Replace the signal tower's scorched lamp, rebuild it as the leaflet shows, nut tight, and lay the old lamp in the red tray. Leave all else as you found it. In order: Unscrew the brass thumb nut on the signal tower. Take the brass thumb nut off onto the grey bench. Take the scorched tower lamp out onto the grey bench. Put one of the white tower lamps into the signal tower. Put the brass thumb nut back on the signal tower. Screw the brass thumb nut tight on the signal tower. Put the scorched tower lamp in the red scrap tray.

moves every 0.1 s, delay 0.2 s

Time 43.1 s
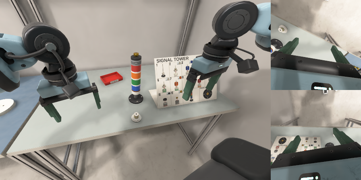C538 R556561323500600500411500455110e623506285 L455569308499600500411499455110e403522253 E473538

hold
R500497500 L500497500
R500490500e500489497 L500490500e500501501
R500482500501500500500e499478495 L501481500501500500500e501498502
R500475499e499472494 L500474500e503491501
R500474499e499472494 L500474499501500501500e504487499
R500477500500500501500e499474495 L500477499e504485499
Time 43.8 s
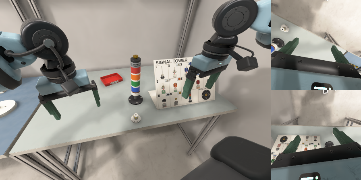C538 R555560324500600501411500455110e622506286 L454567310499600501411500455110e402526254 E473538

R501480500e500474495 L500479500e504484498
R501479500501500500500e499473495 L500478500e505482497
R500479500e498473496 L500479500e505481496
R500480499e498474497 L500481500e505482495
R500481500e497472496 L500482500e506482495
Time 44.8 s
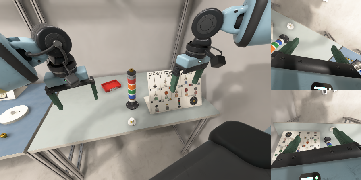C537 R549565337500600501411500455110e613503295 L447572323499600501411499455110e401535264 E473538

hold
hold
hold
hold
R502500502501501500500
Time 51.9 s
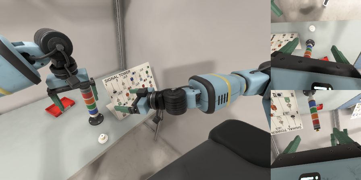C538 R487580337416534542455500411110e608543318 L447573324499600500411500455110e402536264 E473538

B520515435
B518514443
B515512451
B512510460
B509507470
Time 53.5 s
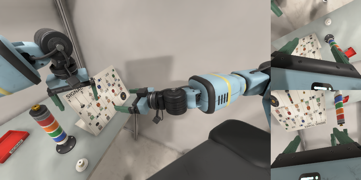C538 R488580337416534542455500411110e609543318 L448574324500600500410500455110e402536264 E474538

E617499
E632499
E631499
E614499
E582499
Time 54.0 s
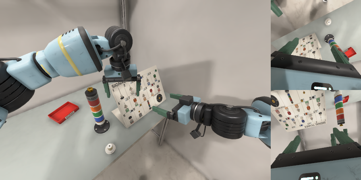C537 R537580331444534575420500440110e637543260 L496574337500600500400500500110e428536305 E500538

hold
hold
hold
hold
hold
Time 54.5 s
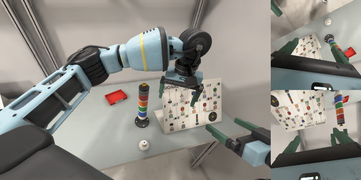C537 R577580306480534592402500479110e638543201 L541574329500600500409500541110e466536328 E525537

hold
hold
R496503503500500500475 L497498504500502500460
R491507507 L492495509500504500460e492491501
R482514513 L484489518500507500460e484485502
R474520518 L478485526500509500461e480488503
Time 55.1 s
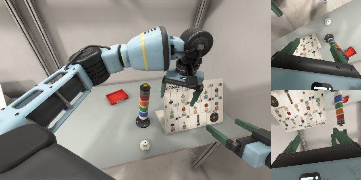C537 R576581307481534592402500479101e638543201 L541573330500600500410500544096e466536328 E525537

R467526524 L473487533500512500500e478494504
R464529527 L470490537500514500500
R463530527 L468497538500514500500
R462530527e475524551 L468504538500512500500
R462529527e471523548 L470508536500509500500
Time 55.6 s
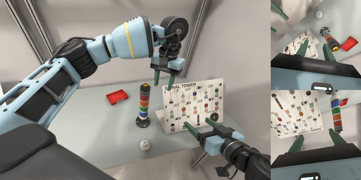C537 R561594318481534592402500479085e633551224 L528567346500600500421500561050e456531330 E525537

R462529527e469524543 L472509532500505500500
R463530527e466526538 L479508524
R463530527e464525534 L487505516501501500500
R463529526e462524531 L494502507
R463530526e460524527 L498501502
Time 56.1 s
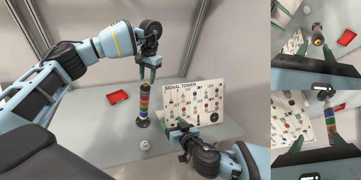C537 R540610333481534592402500479085e618564248 L514571362500600500429501570050e446534331 E525537

R464530527e459524523
R465527526e459522520
R471524521e464518515
R478518516e471513510
R488510510
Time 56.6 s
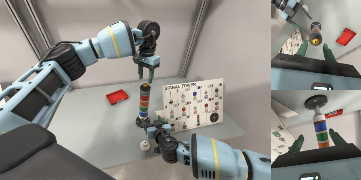C537 R520625348481534592402500480085e596577262 L513571364500600500429500570050e445534332 E525537

R494506504
hold
R500501501
R501500501
hold
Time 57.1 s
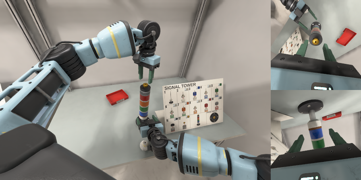C537 R515630352481534592402500479085e587581265 L513571364500600500429500570050e445535332 E525537

L500500500500500500494
R500500503 L500502500
R499500507 L501504500
R498500513 L501508500
R497500518 L501511501
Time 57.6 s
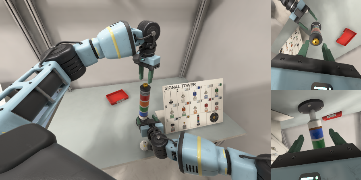C537 R515630353481534592402500480085e587581266 L513572364500600500429500570044e445535332 E525537

R496500522 L501514501
R496500523e483497508 L501514500
R497500520e485496508 L501513500
R498499515 L500509500
R499500509500501500500 L500506500
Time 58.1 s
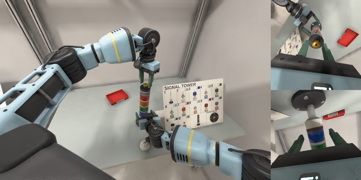C537 R514630363481534592402500480085e581581268 L513578364500600500429500570044e445538332 E525537

L500502500
R500501501
L500501500
R500500500500500500460 L500501500500501500460
R500500500500500500460 L500500500500501500460
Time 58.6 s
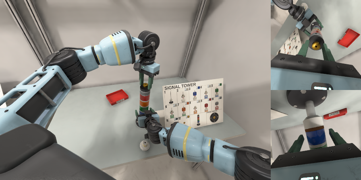C537 R513630367481534592402500480085e577580270 L513580364500600500429500570044e444539332 E525537

R501500500500500500460 L500499500500500500462
R500500500500500500460
R501500499500500500490
R501500500500500500490
R501500500500500499490
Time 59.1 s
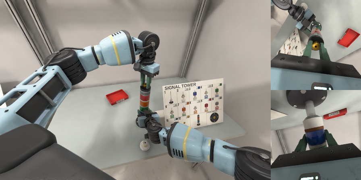C537 R513630367481534592402500480054e577580270 L513580364500600500429500571024e444539332 E525537

hold
R500500500500500500500
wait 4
L501499499500485500500
L501499499499469500500
L501499499499456500500
L501499499499447500500
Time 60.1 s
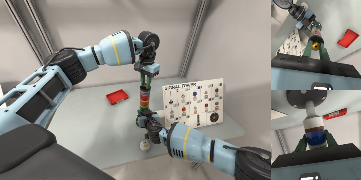C537 R513630367481534592402500480054e577580270 L513580364500600501424500565024e444539332 E525537

L501499499500443500500
L501499499500442500500
L501499499499442500500
L501499499499443500500e500496499
L501499499500443500500
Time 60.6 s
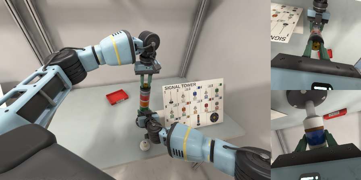C537 R513630367481534592402500480054e577580270 L513580364500600500403500476024e445539332 E525537

L501499499500443500500
L501499499499441499500
L501499499499441499500
L500499499500440500500
L500499499500440500500
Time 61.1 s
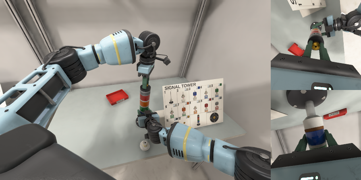C537 R513630367481534592402500480054e577580270 L514580364500600500474500403024e445538332 E525537

L501499499499440500500e500494499
L501499499499440500500
L501499499499440500500
L501499499499440500500
L501499499500440499500
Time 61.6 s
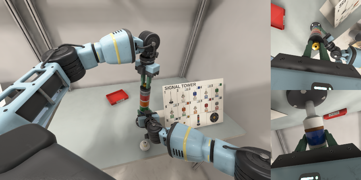C537 R513630367481534592402500480054e577580270 L514580364500600500575500434024e445536332 E525537

L501499499500440499500
L501499499499440500500
L501499499499440499500
L501499499499440499500
L501499499499440500500
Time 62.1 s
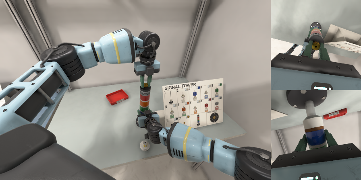C537 R513630367481534592402500480054e577580270 L513580364499600500592500539024e445535332 E525537

L501499499500446500500
L501499499500457500511
L501499499499481499500
L500500500500511500500
L499501500500535500500
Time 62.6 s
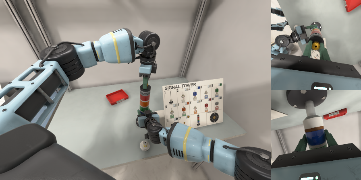C537 R513630367481534592402500480054e577580270 L514580364500600500517500599032e444534332 E525537

L500500500500551500500e500499500
L500500500500558500500
L500500500501560500500
L500500500501560500500
L500500500500560500500
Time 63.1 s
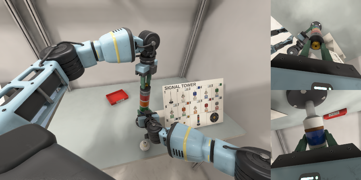C537 R513629367481534592402500480054e577580270 L514580364500600500572500569035e444534332 E525537

L500500500500560500500
L500500500500560500500
L500499500500560500500
L500500500500560500500
L500500500500560499500
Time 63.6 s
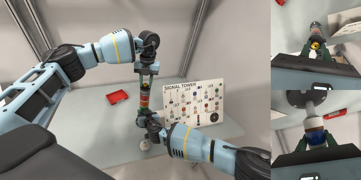C537 R513629367481534592402500480054e577580270 L513580364500600500594500465035e444536332 E525537

L500500500500560499500
L500500500501560500500e498499499
L500500500501560500500
L500500500500559500500
L500501500500558500500
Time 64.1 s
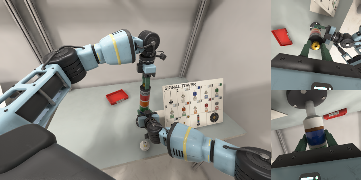C537 R513629367481534592402500480054e577580270 L514580364500600500509500400035e445537332 E525537

L500500500500557500500
L500500500500557500500
L500500500500558500500
L500500500500557500500
L500500500500557500500
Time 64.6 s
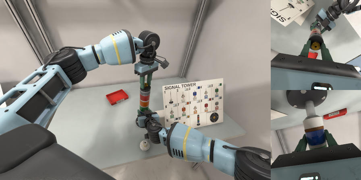C537 R513630367481534592402500480054e577580270 L514580364500600500417500445035e445538332 E525537

L500500500501557500500
L500500500501555499500
L500500500500546500500
L500500500500530500465
L501500500500501500500e500496500
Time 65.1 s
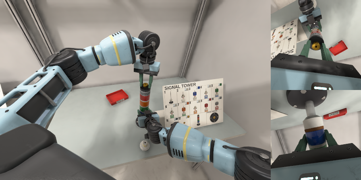C537 R513630367481534592402500480054e577580270 L513580364500600500411500545035e444540332 E525537

L500500500500474500500
L500499500500455500500
L500499500499446500500
L500500500499444500500
L501500500500443500500
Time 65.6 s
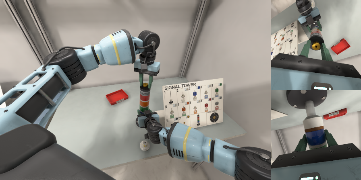C537 R513629367481534592402500480054e577580270 L513580364500600500406500534032e444538332 E525537

L501500500500443500500
L501500500500443500500
L500500500500443500500
L500500500499443500500
L500500499499441500500e499496499
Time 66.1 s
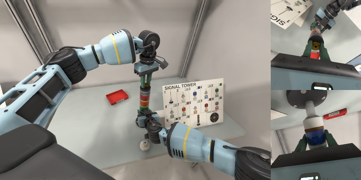C537 R513629367481534592402500480054e577580270 L513580364500600500424500435025e445538332 E525537

L500500499500440500500
L500500499499441500500
L500500499499440500500
L500500499500439500500
L500500499499439500500
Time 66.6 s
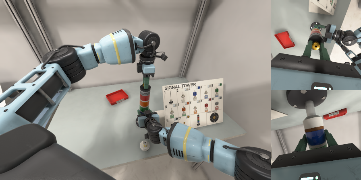C537 R513630367481534592402500480054e577580270 L513580364500600500522500402025e444537332 E525537

L500500499499440500500
L500500499499440500500
L501500499499440500500e499495499
L501500499499440500500
L501500499500440500500
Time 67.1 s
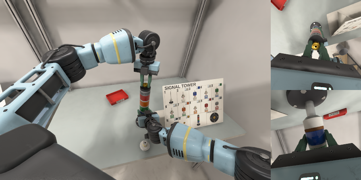C537 R513630367481534592402500480054e577580270 L513580364500600500597500477025e445536332 E525537

L501500499500440500500
L501500499499440499500
L501500499499441499500
L501500499500451500500
L501500499500465500500
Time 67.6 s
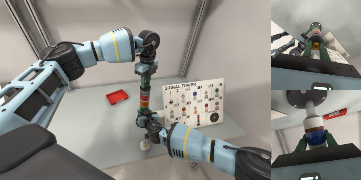C537 R513629366481534592402500480054e577580270 L513579364500600500563500577025e444534331 E525537

L501500499500478500500
L501500499500486500500
L501500499500493499500
hold
hold
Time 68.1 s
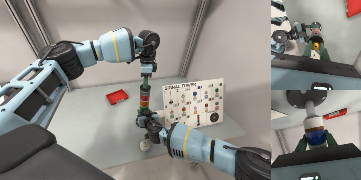C537 R513629366481534592402500480054e577580270 L513579364500600500508500600025e444533331 E525537

L501500499500515500510
L501500499500531500500
L501500499500546500500
L500500501500555500500
L500500501500559500500e500499499
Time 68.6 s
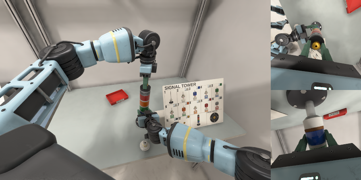C537 R513629367481534592402500480054e577580270 L513579363500600500527500596035e444534331 E525537

L500500500500560500500
L500499500500561499500
L500501500500560499500
L500500500501560500500
L500500500501560500500
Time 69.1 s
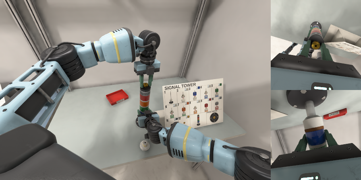C537 R513630367481534592402500480054e577580270 L514580364500600500598500522035e445535332 E525537

L500500500500560500500
L500500500500560500500
L500500500501560500500
L500500500501560500500
L500500500500560500500
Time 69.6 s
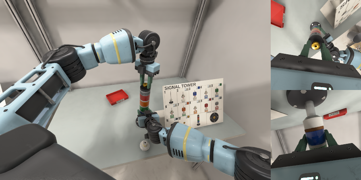C537 R513630367481534592402500480054e577580270 L514580364500600500562500422035e445537332 E525537

L500500500500560500500
L500500500500558500500
L500500500500557500500e500498500
L500500500500557500500
L500500500500558500500
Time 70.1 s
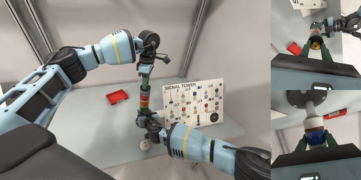C537 R513630367481534592402500480054e577580270 L513580364500600500458500409035e445538332 E525537

L500500500500558500500
L500500500500557500500
L500500500500557500500
L500500500500557500500
L500500500500551500500
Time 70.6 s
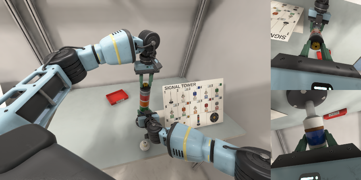C537 R513629367481534592402500480054e577580270 L513579364500600500400500493035e445538332 E525537

L500500500500543500465
L501500500500519500500
L501500500500489500500
L501500499500465500500
L501500499500450500500
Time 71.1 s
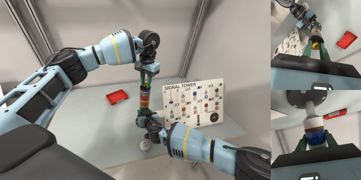C537 R513629367481534592402500480054e577580270 L513579364500600500424500565024e445539332 E525537

L501500499500444500500e498496499
L501500499500443500500
L501500499500442500500
L501500499500442500500
L501500499500443500500
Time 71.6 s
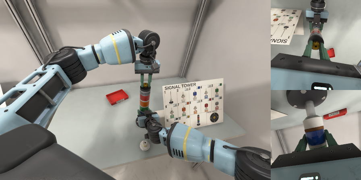C537 R513630367481534592402500480054e577580270 L513579364500600500401500485024e445538332 E525537

L501500499500443500500
L501500499499442500500
L501500499499441500500
L501500499500439500500
L501500499499439500500e499495499
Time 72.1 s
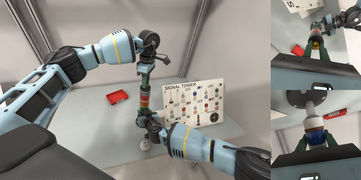C537 R513630367481534592402500480054e577580270 L513579364500600500465500406024e445538332 E525537

L501500499499440500500
L501500499500440500500
L501500499499440500500
L501500499499440499500
L501500499500440500500
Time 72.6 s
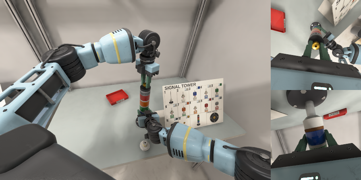C537 R513629367481534592402500480054e577580270 L513579364500600500569501428024e445536332 E525537

L501500499499440500500
L501500499499440499500
L501500499500440500500
L501500499500440500500e500495499
L501500499499440499500
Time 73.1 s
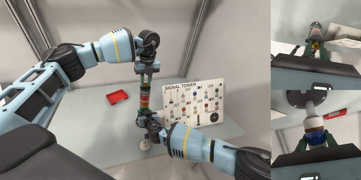C537 R513629367481534592402500480054e577580270 L513579364500600500595500530024e444535332 E525537

L501500499499443500500
L501500499500452500500
L501500499500469500511
L501500499500499500500
L501500499500527500500
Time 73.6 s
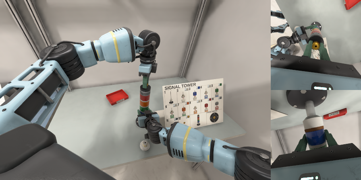C537 R513630367481534592402500480054e577580270 L514579364500600500522500597024e444534332 E525537

L501500499500547500500
L501500499500557500500
L501500499500560500500
L500500500500561500500
L499500500500561500500
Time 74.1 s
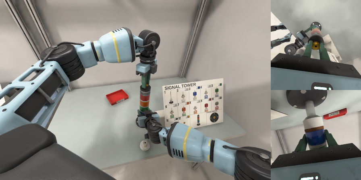C537 R513630367481534592402500480054e577580270 L514579364500600500565500576029e445535332 E525537

L500500500500560500500e498499499
L500500500500560500500
L500500500500561499500
L500500500500560499500
L500500501501560500500
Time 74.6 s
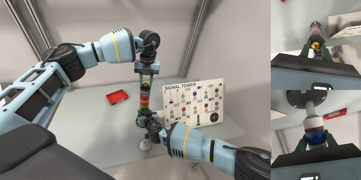C537 R513630367481534592402500480054e577580270 L514579364500600500597500474035e445535332 E525537

L500500500501560500500
L500500500500560500500
L500500500500560500500
L500501500500559500500
L500500500500559500500
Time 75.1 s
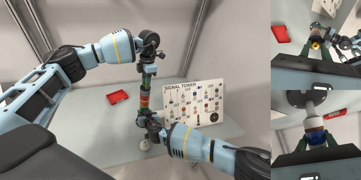C537 R513630367481534592402500480054e577580270 L514579364500600500518500402035e445537332 E525537

L500500500500558500500
L500500500500557499500
L500500500500557499500
L500500500501557500500e499498500
L500500500501557500500
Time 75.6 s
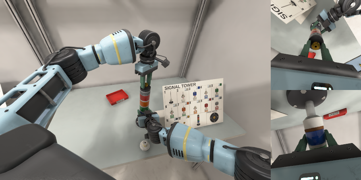C537 R513630367481534592402500480054e577580270 L514579364500600500422500438035e445539332 E525537

L500500500500557500500
L500500500500557500500
L500500500500550500500
L500500500500540500500
L500500500501525500500
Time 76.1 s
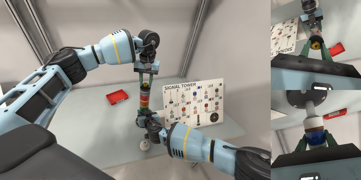C537 R513629367481534592402500480054e577580270 L513579364500600500408500538035e445539332 E525537

hold
hold
L500500500500485500465
L500500500499469500500
L500500500499456500500
